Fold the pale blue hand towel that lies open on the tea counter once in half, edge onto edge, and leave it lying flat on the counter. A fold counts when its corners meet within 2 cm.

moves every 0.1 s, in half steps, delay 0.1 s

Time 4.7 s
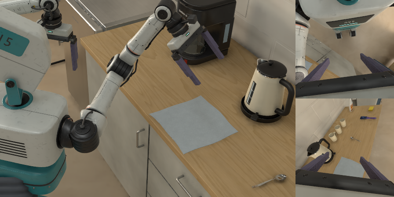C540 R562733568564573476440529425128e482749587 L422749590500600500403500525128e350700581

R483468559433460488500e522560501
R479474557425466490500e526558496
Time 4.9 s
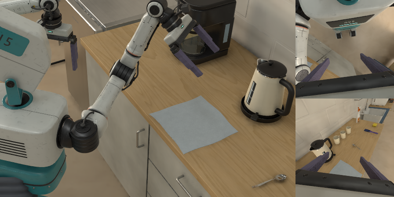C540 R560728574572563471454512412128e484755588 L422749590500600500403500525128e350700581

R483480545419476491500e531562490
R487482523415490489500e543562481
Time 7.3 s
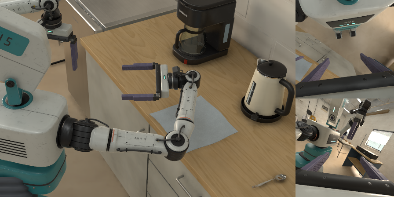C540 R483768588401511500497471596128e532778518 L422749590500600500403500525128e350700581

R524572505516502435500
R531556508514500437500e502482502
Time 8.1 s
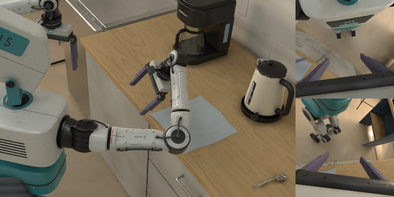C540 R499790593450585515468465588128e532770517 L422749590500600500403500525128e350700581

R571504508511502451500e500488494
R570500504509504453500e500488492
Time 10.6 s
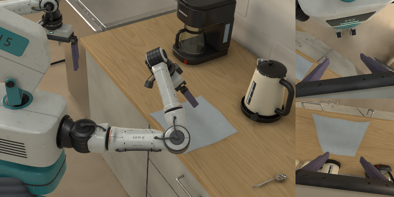C540 R547782590547584527451500587128e532765511 L425751591502600503404501528128e350700582

R542528501500500500492 L560538524519518483475e508502502
R544530503 L566542526521522481500e510502501
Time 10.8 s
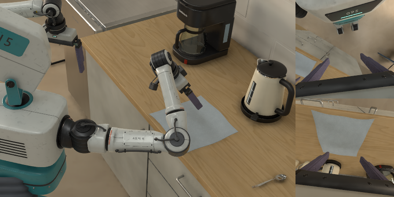C540 R551785591547584526451500587128e532765509 L431755594509599509406505534122e351701582

R544530503502500500490 L570544526523522481482e508504506
R538530504 L572544528523522479500e511506509
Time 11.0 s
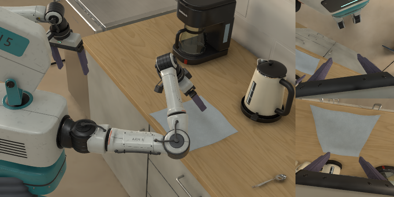C540 R556788591547584526451500587116e532766507 L438759596516597515410508542094e352701582

R534528504500500498496 L572542528523524479489e511506509
R530526504 L572542528523524479500e513508509
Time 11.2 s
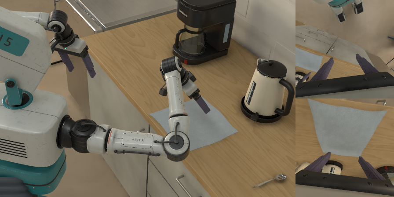C540 R560792591547584527451500587112e531766505 L446764599525594522414511550084e353702583

R528526504500500500497 L572542528523522479490
R524526503 L572542526523522479500
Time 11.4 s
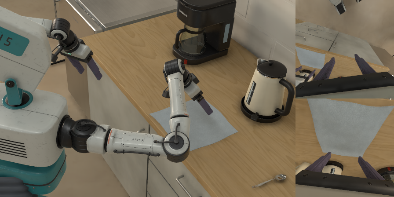C540 R563794592548584527451500587109e531766505 L454769602534590527420513559073e355702585

R522524503502500500496 L572540526523524479490
R518522503 L572542526525524478500
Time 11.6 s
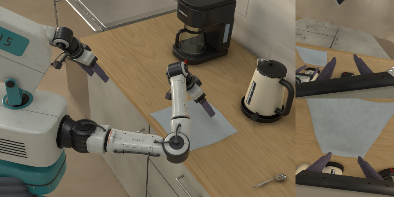C540 R566797592547584527451500587105e531766504 L461773605543585531426513566063e357704586

R516522503 L567538522523522481500
L541524512513514487500e517518517
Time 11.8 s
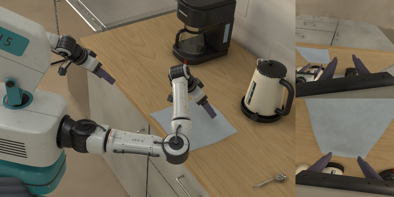C540 R568800593547584527451500587105e531767503 L469778607552578534434512574062e360705586

R502504500 L514508505e499530542
Le493540556
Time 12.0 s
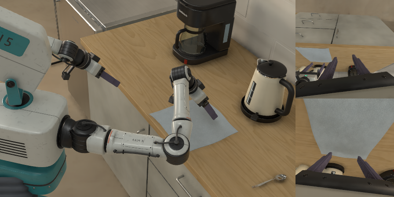C540 R569801593547584527451500587105e531767503 L473780608556575534437512577062e363707588

Le495546558
Le497552556
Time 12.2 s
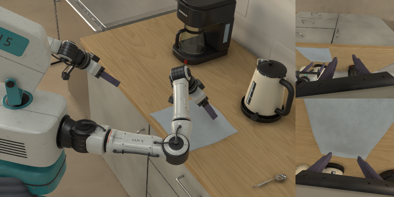C540 R569801593547584527451500587105e531767503 L473780608557575534437512577062e362711594

Le501558554
Le505562550
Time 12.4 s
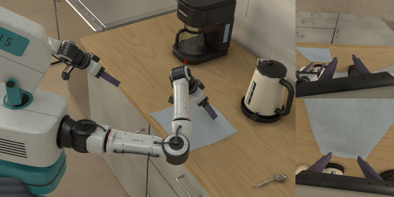C540 R569801593547584527451500587105e531767503 L473780608557575534437512577062e362717600

Le509564546
L500502500500500500494e510566539
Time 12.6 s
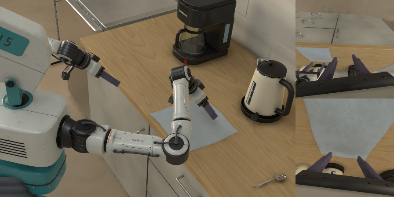C540 R569801593547584527451500587105e531767503 L473780608557575534437512577062e362724605

R504506502 L518512507506506496500e514562531
R508514504 L549528517515516487500
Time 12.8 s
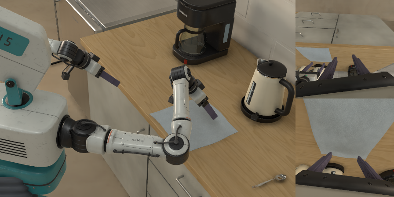C540 R569801593547584527451499587105e531767503 L473780609557574534438512577062e363731610

R510520503 L567538522521522481500
R508522502 L571540522523522479500
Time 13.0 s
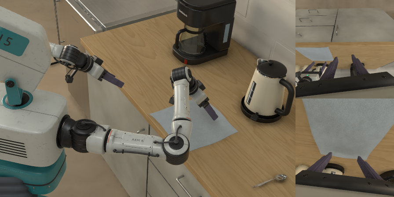C540 R570803593547584527451500587105e531767503 L479783611564569535444510582056e365737612

R506520502 L571538520525524478500
R504520500 L571538520525524478500
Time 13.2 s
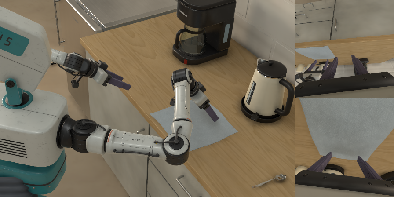C540 R570805593547584527451500587105e531767502 L487788613572561535452507587056e367741614

R504518500 L563538518519520483500
R502516500 L555536515513514487500
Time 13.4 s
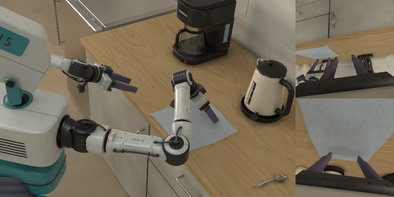C540 R571807593547584527451500587105e531767502 L495792615579552533460503591056e369747614

R502512500 L545530513508508492500
R500510500 L535524512
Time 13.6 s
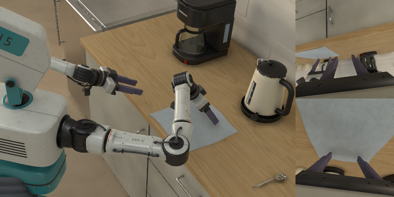C540 R571809593547584527451500587105e531767502 L500796617582548532464500593056e372752615

R500506500 L521514509
hold
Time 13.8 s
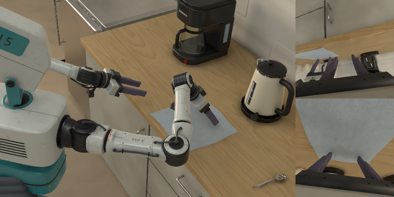C540 R571810594547584527451500587105e531767502 L503798618582547531464500593056e375755614

hold
L500500500
hold
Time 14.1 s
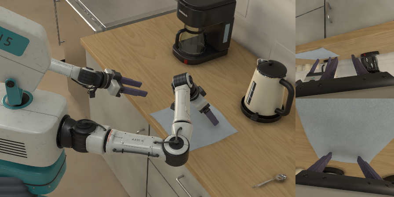C540 R571810593547584527451500587105e531767502 L504798618583547531464500593056e376755613

R500502500
hold
R500504500
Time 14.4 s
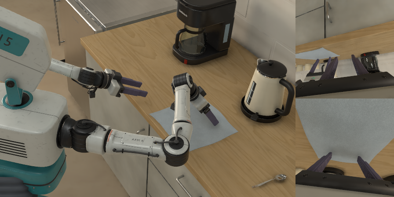C540 R571810594547584527451500587105e531767502 L504798618583547531464500593056e376755613

R500506500
R500506500
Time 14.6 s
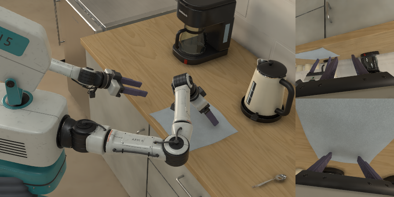C540 R571810594547584527451500587105e531767502 L504798618583547531464500593056e376755613

R500504500
R498504502
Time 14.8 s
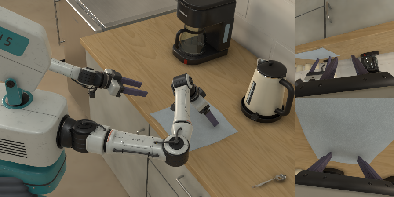C540 R571811594547584527451499587105e531767501 L504798618583547531464500593056e376755613

R496504506498498500500
R493506512498500500497
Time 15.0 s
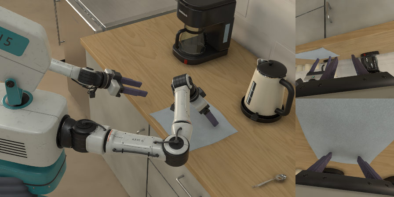C540 R571811594548584527451500587105e531767501 L504798618583547531464500593056e376755613

R487506523500502500496
R482508533498502500508
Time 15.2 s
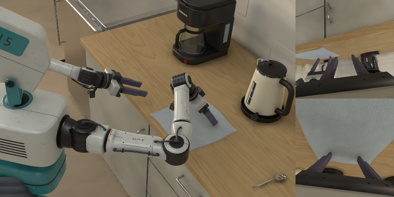C540 R570811595548584527451500587105e531767503 L504798618583547531464500593056e376755613

R477508543498504502500
R473508552498506502500
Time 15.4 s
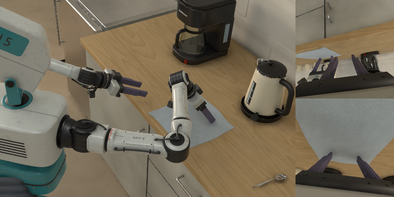C540 R568811599548584526452500588101e531768506 L504798618583547531464500593056e376755613

R468508560498506500500
R464508566500506500500
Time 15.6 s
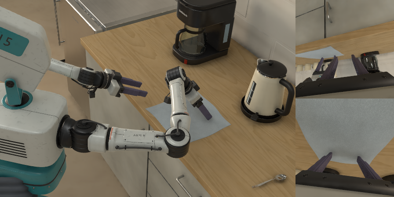C540 R565811605548584525454500589103e532768512 L504798618583547531464500593056e376755613

R462508570500506500500
R462508570498506500500
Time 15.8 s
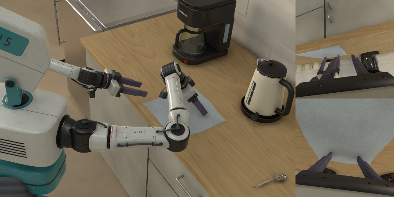C540 R562811612549584524456500590103e532769520 L504798618583547531464500593056e376755613

R462508568498506500500
R464508566500506500500
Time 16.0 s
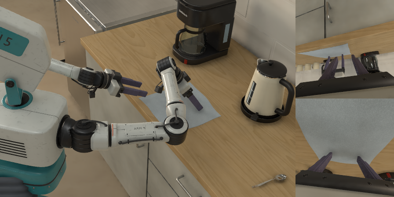C540 R558811619550584523459500591103e531770529 L504798618583547531464500593056e376755613

R468510562500506500500
R469510556498504500500
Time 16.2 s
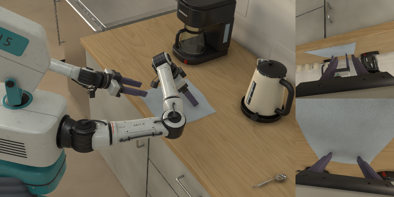C540 R554811626551584522461500592103e530771537 L504798618583547531464500593056e376755613

R473510546498504502500
R478508537
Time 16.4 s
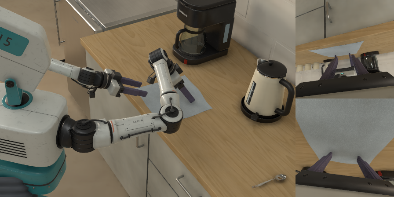C540 R551811632551584520462500593103e528771544 L504798618583547531464500593056e376755613

R486508527500502500500
R491508517
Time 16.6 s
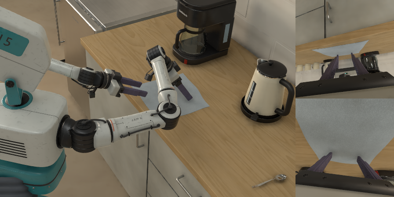C540 R549811635551584520464500593103e526771548 L504798618583547531464500593056e376755613

hold
hold
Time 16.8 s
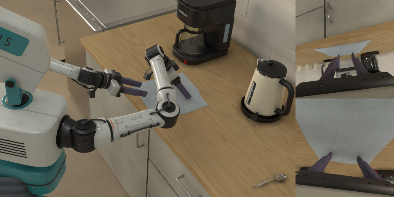C540 R549811636551583520464500593103e525771550 L504798618583547531464500593056e376755613

L502502502
R498498502 L510508503
R498488502498500502490 L520516503500498500500
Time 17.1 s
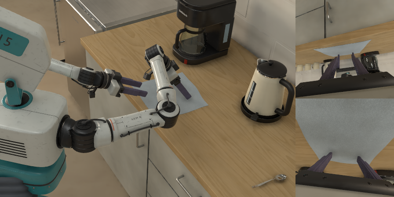C540 R549811636551583520464500593103e525771550 L504798618583547531464500593056e376756613

R500486502500498502490 L524526503500496500500
R498492500500496500460 L524534505500494500500
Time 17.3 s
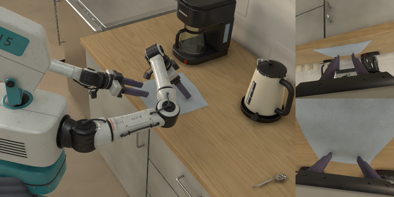C540 R548810636551584519464501593103e525770551 L506800619582547532464500593056e378757612

R498498500500496500462 L520536505
R498500500500496500500 L512534503500496500500e518538493
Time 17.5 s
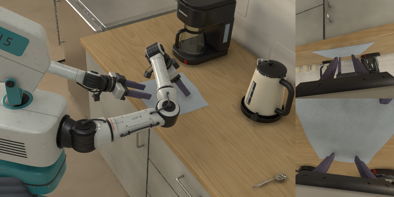C540 R548809636550584520463500593072e525770550 L509803619582547533462500592056e381759611

R500504498500496500500 L504526502e504538500
R500508498500496500500 L502518498e504530500
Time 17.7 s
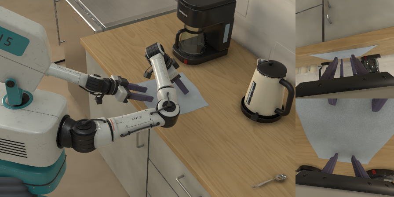C540 R548809636550584521461500592055e525770550 L510807619581547535461500592056e383763610

L500508500e502512500
Le502504500
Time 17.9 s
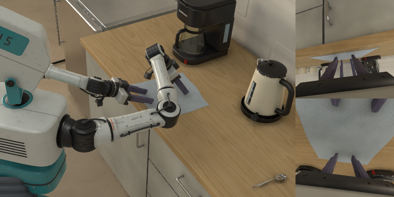C540 R548810636550584522460500592055e525770549 L511809619581547535460500592056e383766610

hold
hold
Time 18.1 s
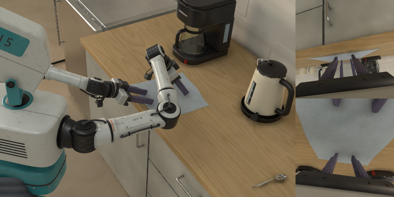C540 R548810636550584522460500592055e525771549 L511809619581547535460500592056e383767610

R500504500 L500502502
R500504498 L500504502
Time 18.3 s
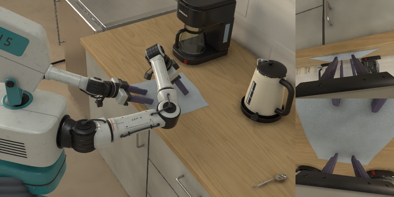C540 R548810636550584522460500592055e525770549 L510809619581547535460500592056e383767610

R500504496 L502508500
R500504498 L502508500
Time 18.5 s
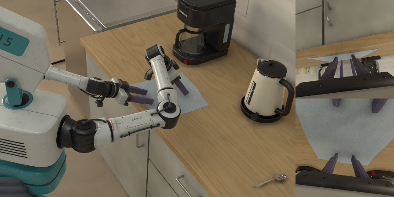C540 R548811636550584522460500592055e526771549 L510810619581547535460500592056e383767610

R498506500 L502508500
R498508500 L502512500
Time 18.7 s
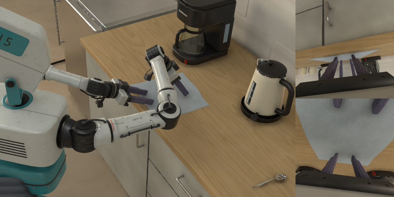C540 R548811636550584522460500592055e526771548 L511810619581547535460500592056e383767610

R498508500500500502492 L502512500500500502490
R498510498 L500510500500500502490
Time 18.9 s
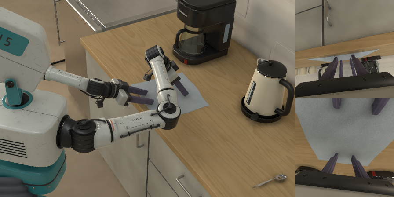C540 R548811636550584522460500592055e526771548 L511810619581546535460500592056e383768610

R498510498498500500490 L500510500498500502490
R498510498498500500490 L498512500498498502493
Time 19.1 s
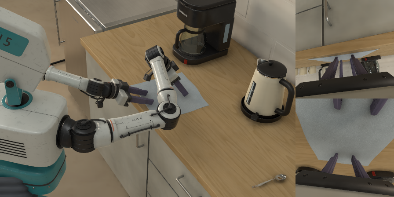C540 R547811635550584522460499592054e526771548 L511810619581546535460500592046e383768610

R498510500498498502490 L496512500498498502490
R498510498498498502490 L498512498498500502491
